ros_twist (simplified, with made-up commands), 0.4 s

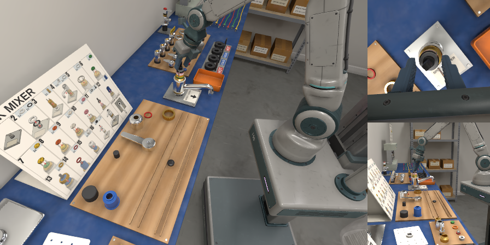R 472 -320 153, 22 -19 -96, -80 -60 -6, 38. Camera 499 431 641, -6 -66 -75, -100 -1 9

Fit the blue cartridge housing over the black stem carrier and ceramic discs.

twist: {linear: {x: 0.036, y: 0.096, z: 0.119}, angular: {x: 0.03, y: 0.04, z: -0.16}}
gripper: {position: 0.049}
